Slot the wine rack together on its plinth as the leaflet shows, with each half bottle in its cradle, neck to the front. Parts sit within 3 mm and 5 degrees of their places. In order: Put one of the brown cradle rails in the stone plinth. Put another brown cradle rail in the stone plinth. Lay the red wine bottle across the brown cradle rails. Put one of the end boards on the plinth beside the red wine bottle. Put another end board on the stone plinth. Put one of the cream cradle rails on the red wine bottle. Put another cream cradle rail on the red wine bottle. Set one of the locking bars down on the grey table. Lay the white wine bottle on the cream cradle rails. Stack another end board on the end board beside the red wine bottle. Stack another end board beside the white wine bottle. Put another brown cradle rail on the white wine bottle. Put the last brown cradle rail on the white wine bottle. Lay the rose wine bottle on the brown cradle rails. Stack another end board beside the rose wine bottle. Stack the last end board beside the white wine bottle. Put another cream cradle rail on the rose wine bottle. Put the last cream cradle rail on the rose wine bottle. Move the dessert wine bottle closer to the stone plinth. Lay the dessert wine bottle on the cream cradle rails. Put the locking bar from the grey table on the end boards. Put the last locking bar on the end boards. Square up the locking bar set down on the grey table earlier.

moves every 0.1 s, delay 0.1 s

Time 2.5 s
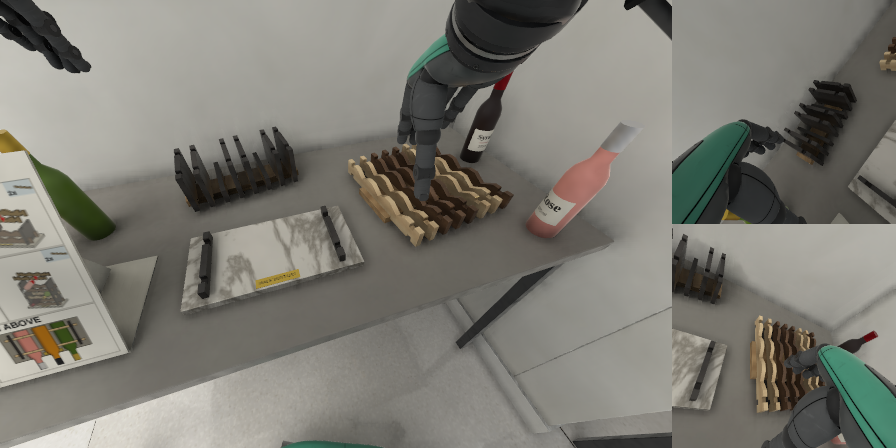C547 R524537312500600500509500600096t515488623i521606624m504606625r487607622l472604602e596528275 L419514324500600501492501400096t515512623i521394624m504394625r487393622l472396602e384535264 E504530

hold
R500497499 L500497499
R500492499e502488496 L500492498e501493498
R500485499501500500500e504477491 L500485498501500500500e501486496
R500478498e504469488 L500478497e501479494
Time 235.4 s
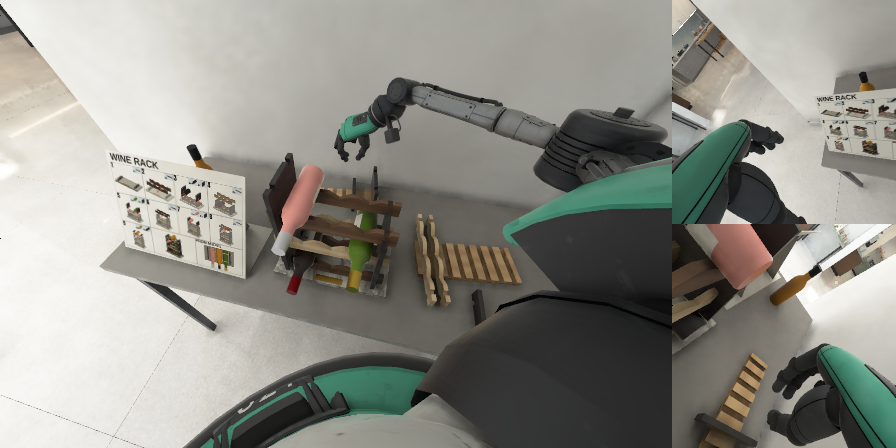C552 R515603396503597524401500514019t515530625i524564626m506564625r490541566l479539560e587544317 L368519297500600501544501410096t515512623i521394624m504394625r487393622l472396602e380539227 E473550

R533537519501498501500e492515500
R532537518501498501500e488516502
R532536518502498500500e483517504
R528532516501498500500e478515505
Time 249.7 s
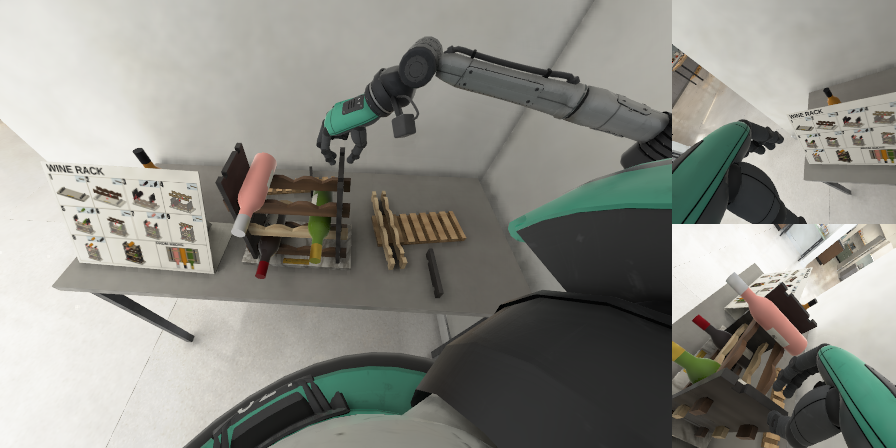C552 R505573357498598522401496511021t515529624i524565626m507565625r490540565l478540558e603534306 L368519297500600501544501410096t515512623i521394624m504394625r487393622l472396602e380540227 E473550

R524475541496496503500t500503499i500497499m500498499r500500499l501500500
R528494536496496503500t500498501i500501501m500500501r500500501l500500501
R530520524496496502500t500502500i500501500m500499500
R529541511497497502500t500506499i500498499m500497499r500500498l500500498
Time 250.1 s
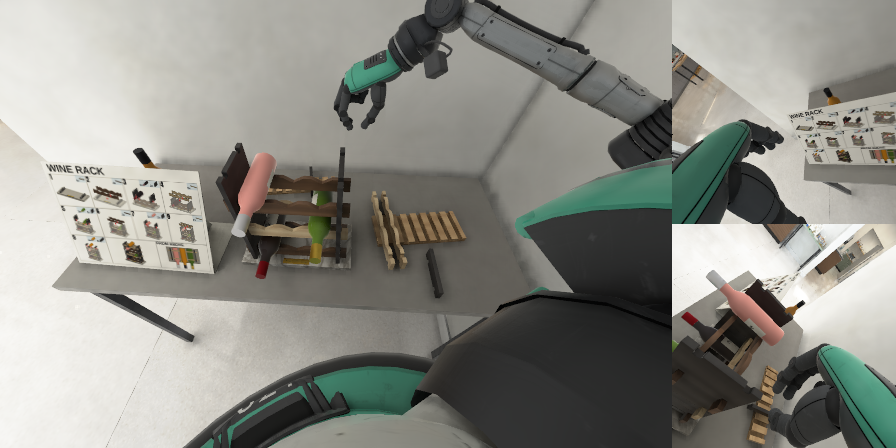C552 R514563372494598517401492507016t515532623i524562625m506563625r490540565l479539559e600533308 L368519297500600501544501410096t515512623i521394624m504394625r487393622l472396602e380540227 E473550

R526549503497497502500t500499500i500501500m500501500r500499500l500500501
R524551500497497502500r500500501l500500501
R523551499498497502500m500502501
R523551499498498501500t500498501
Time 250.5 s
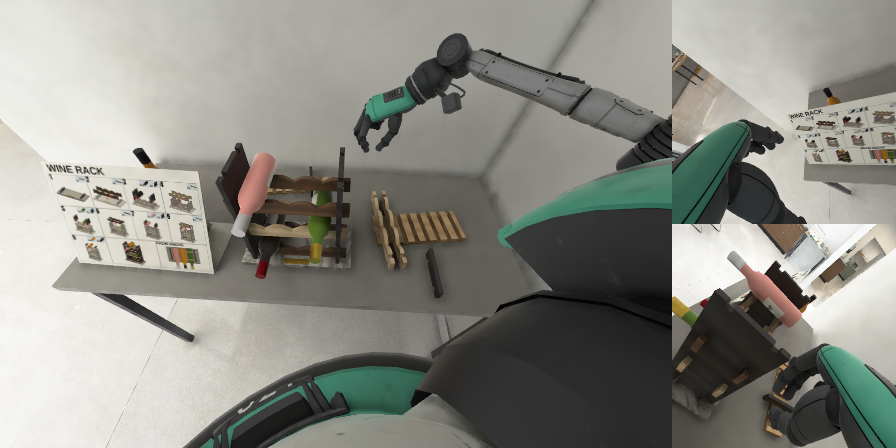C552 R525582375490599511401490502017t515532624i523563625m506564625r490540566l478539559e603536305 L368519297500600501544501410096t515512623i521394624m504394625r487393622l472396602e380540227 E473550

R523551499497498501500
R523551499497497502500
R523551499497497502500e495511503
R523551499497497502500e492513506
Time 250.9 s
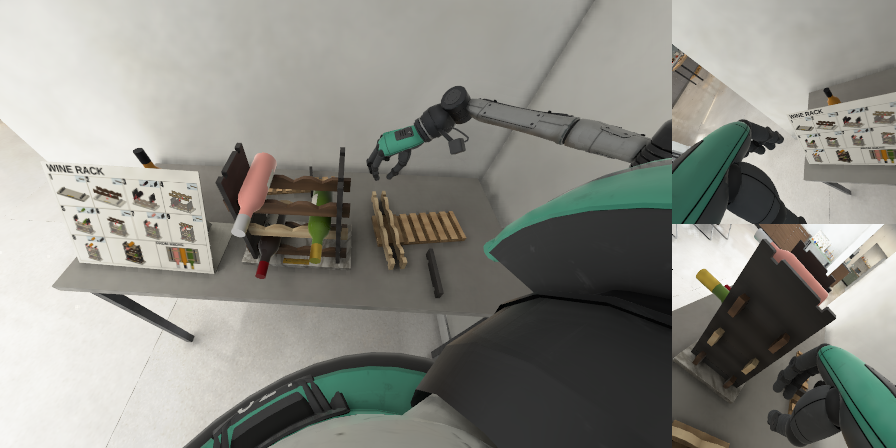C552 R535604374487599507401487499019t515530625i523564625m506564625r490540566l478539560e604540304 L368519297500600501544501410096t515512623i521394624m504394625r487393622l472396602e380540227 E473550

R522551500498497502500
R522551499498497501500
R522550499497497501500
R520544499498498501500
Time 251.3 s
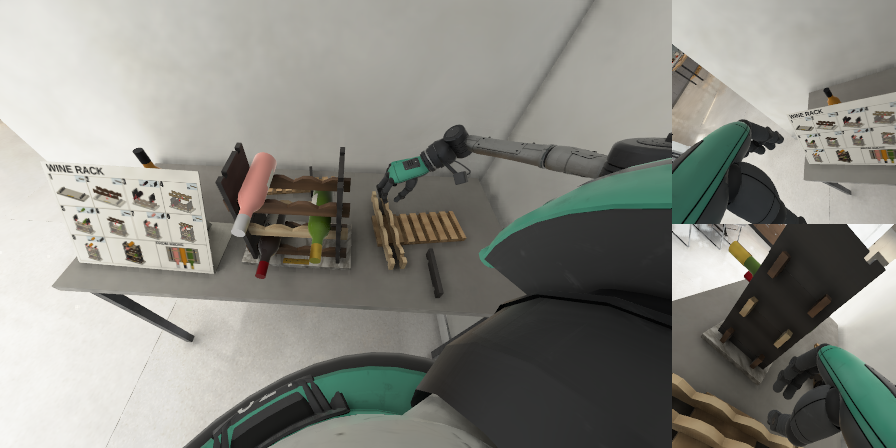C552 R544625374485599503401485495019t515530625i523564625m506564625r490540566l478539560e600547306 L368519297500600501544501410096t515512623i521394624m504394625r487393622l472396602e380540227 E473550

R516535499498498501500
R510521500
R504509500
hold
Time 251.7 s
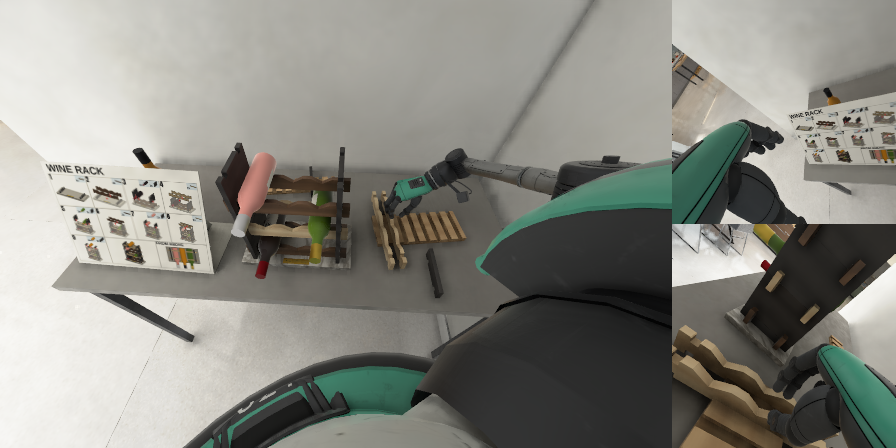C552 R551641373483598499402483493019t515530625i523564625m506564625r490540566l478539560e593556308 L368519297500600501544501410096t515512623i521394624m504394625r487393622l472396602e380540227 E473550

hold
R499506499500500500500
R498512498500500501500
R497514498
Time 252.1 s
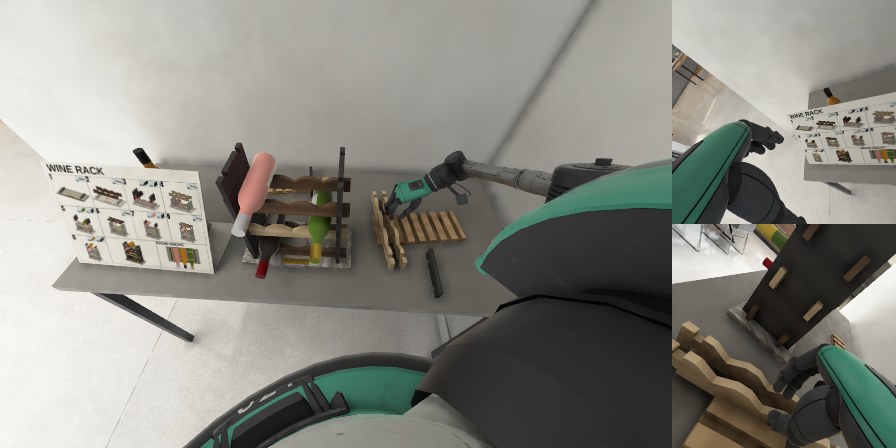C552 R551643373483599499402483493019t515530625i523564625m506564625r490540566l478539560e592557309 L368519297500600501544501410096t515512623i521394624m504394625r487393622l472396602e380540227 E473550

R498513499499500501500
R499514499
R500515499
R500513499
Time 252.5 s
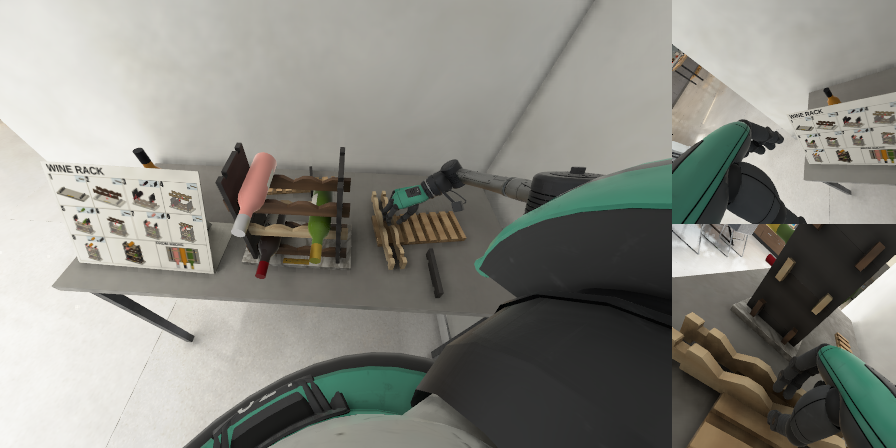C552 R550649373481598498402481493019t515530625i523564625m506564625r490540566l478539560e588561309 L368519297500600501544501410096t515512623i521394624m504394625r487393622l472396602e380540227 E473550

R500510500
R500506500
R500503501
hold
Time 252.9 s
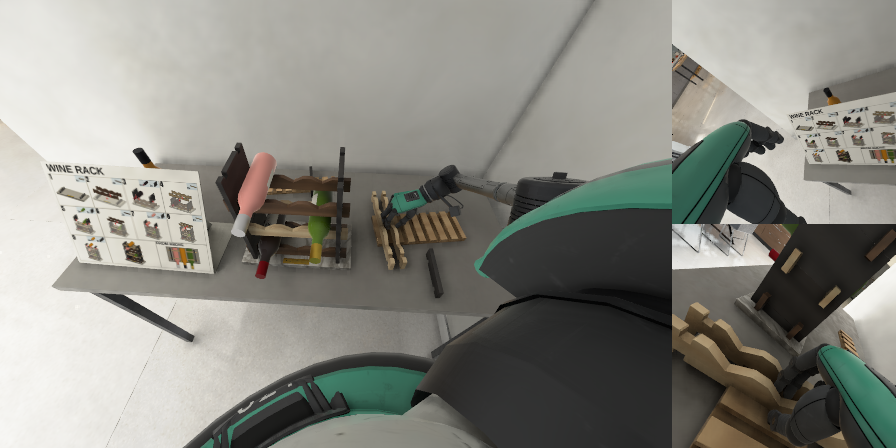C552 R550652372481598498402481493019t515530625i523564625m506564625r490540566l478539560e584564310 L368519297500600501544501410096t515512623i521394624m504394625r487393622l472396602e380540227 E473550

hold
R500501500
Rt500506500i500496500m500495500
hold
Rt500506500i500495500m500495500
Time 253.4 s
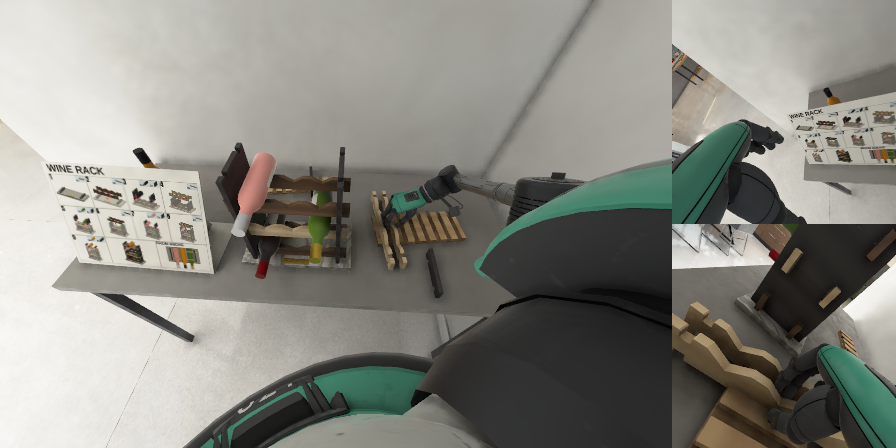C552 R550653373481598498402481493014t515533625i524562625m506561625r490540566l478539560e583564310 L368519297500600501544501410096t515512623i521394624m504394625r487393622l472396602e380540227 E473550

Rt500505500i500495500m500495500
Rt500501500i500499500m500499500
Rt500506498i500499499m500498498r500500499l501500499
Rt501510496i499497498m500496497r500500497l501500497
Rt501512495i499495498m500494497
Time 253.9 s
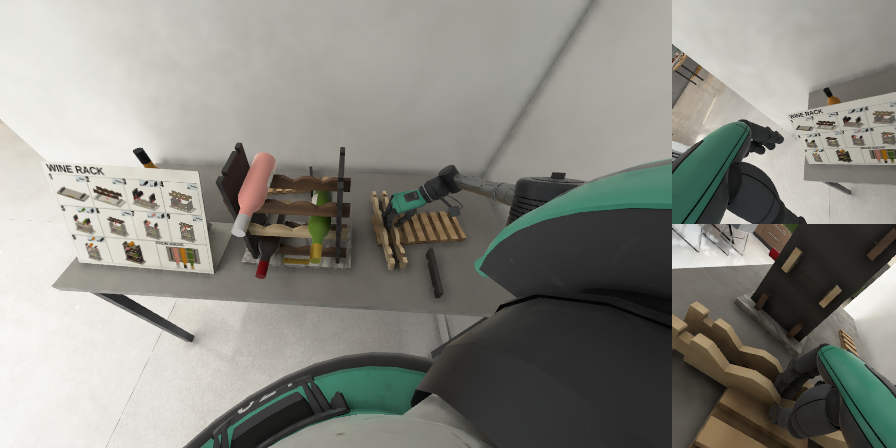C552 R550653373482598498402482493010t515535625i524560626m506559626r490540566l479539559e583564310 L368519297500600501544501410096t515512623i521394624m504394625r487393622l472396602e380540227 E473550

R500497500t501511496r500500497l501500497
R500491500m499494498r500500497
R500483500r500500497l500500498
R500476499r500500497l500500498e519481498
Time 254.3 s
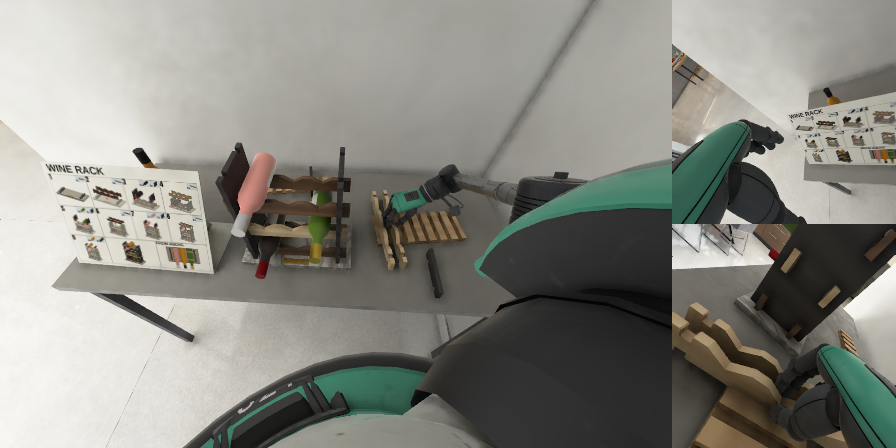C552 R550651373482598498402482493008t515536624i524559625m507559625r490540562l479539556e585563310 L368519297500600501544501410096t515512623i521394624m504394625r487393622l472396602e380539227 E473550

R500472499
R501471500r500501497l500501498
R500479500
R500489500
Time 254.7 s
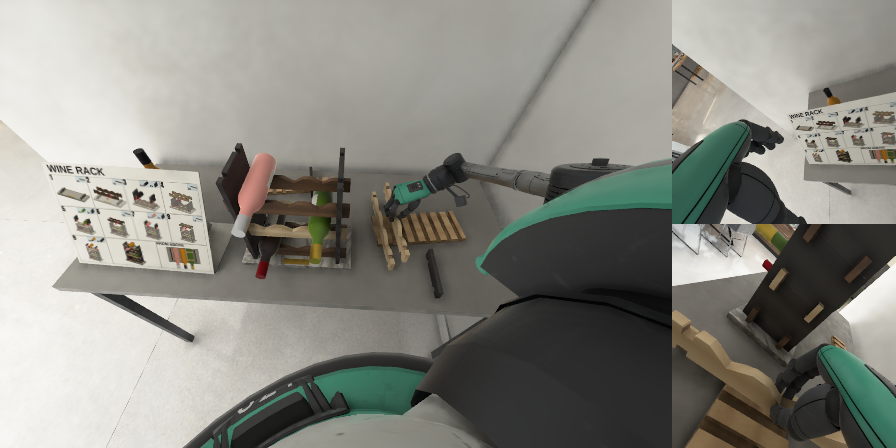C552 R550641372482598498402482493008t515536624i524559625m506559625r490540559l479540553e592556309 L368519297500600501544501410096t515512623i521394624m504394625r487393622l472396602e380540227 E473550

Rr500501498l500501498
hold
hold
Rr499502499l500501500
hold
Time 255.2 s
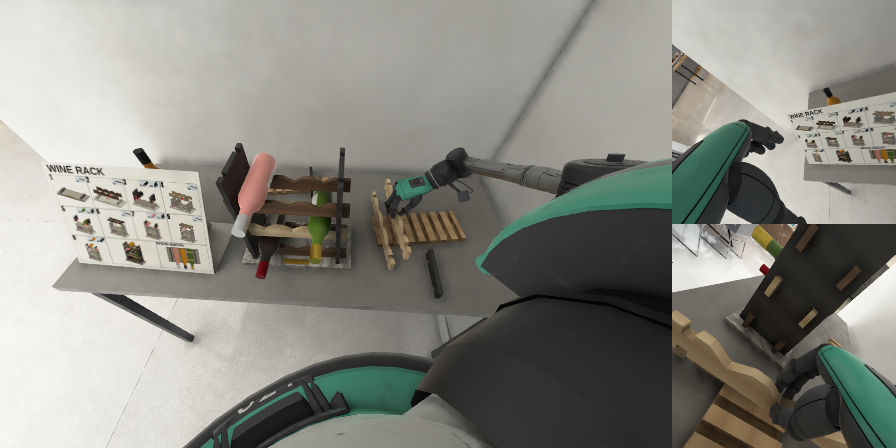C552 R550639372482598498402482493008t515536624i524559625m506559625r490542556l478541551e594555308 L368519297500600501544501410096t515512623i521394624m504394625r487393622l472396602e380540227 E473550

Re500505498
Re500511495
R500500499e500514493
R500500499e500514493
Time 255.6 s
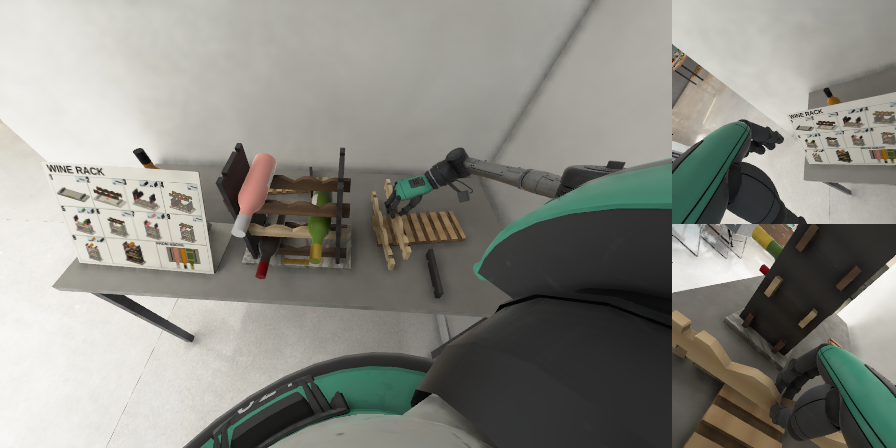C552 R550638373481598498402481493008t515536624i524559625m506559625r490543556l478542551e594557307 L368519297500600501544501410096t515512623i521394624m504394625r487393622l472396602e380540227 E473550

Re498515493
R499500500500499500500e496516493
Re495516493
R499501499e494517493
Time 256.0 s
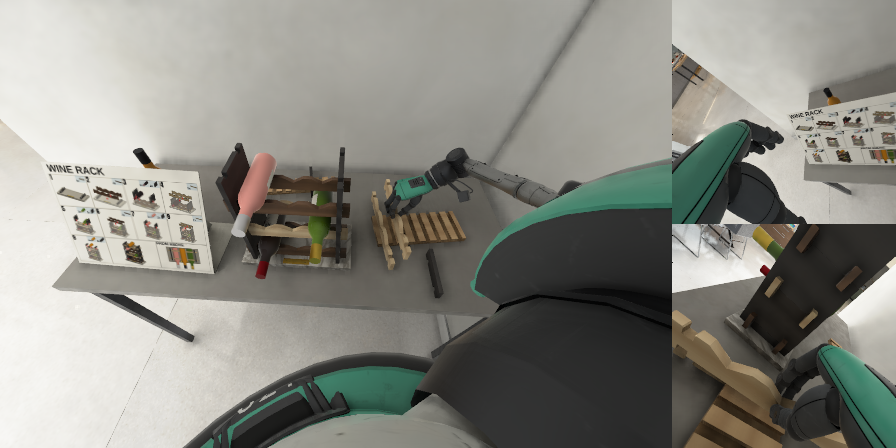C552 R550638373481598498402481493008t515536624i524559625m506559625r490543556l478542551e593563304 L368519297500600501544501410096t515512623i521394624m504394625r487393622l472396602e380539227 E473550

Re492517493
Re490518493
R500500499e489518494
Re487518494
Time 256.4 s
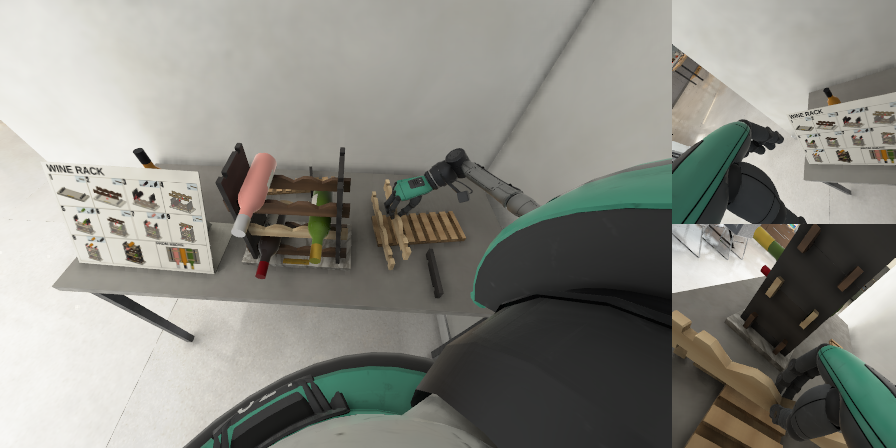C552 R550638373481598498402481493008t515536624i524559625m506559625r490543556l478542551e590570301 L368519297500600501544501410096t515512623i521394624m504394625r487393622l472396602e380540227 E473550

R499499500e485517495
Re483517496
R498500499e482516498
Re480515499
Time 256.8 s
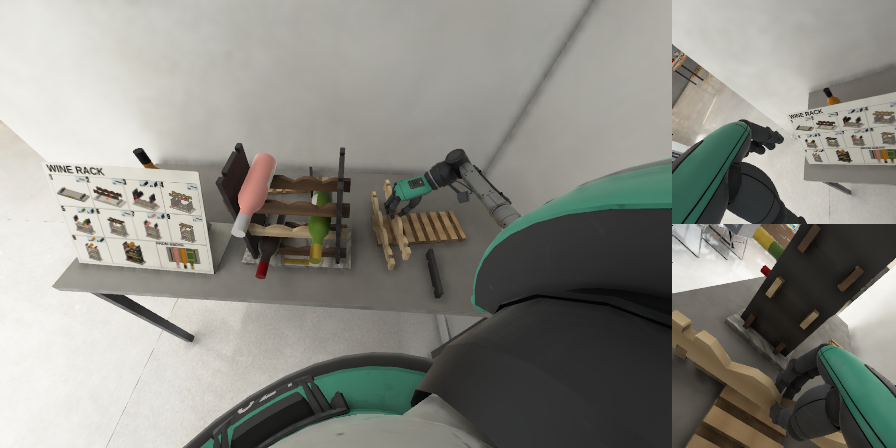C552 R550638373481598499402481493008t515536624i524559625m506559625r490543556l478542551e584577299 L368519297500600501544501410096t515512623i521394624m504394625r487393622l472396602e380540227 E473550

Re479514500
Re474515501
R498500499499500500500
hold
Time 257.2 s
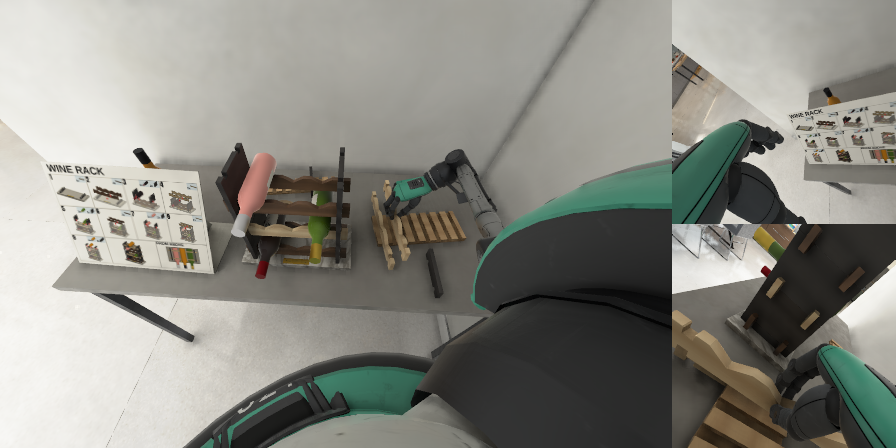C552 R550639373481598499402481493008t515536624i524559625m506559625r490543556l478542551e575583298 L368519297500600501544501410096t515512623i521394624m504394625r487393622l472396602e380540227 E473550

Rt500510497i499494498
hold
hold
R496484497500505500500
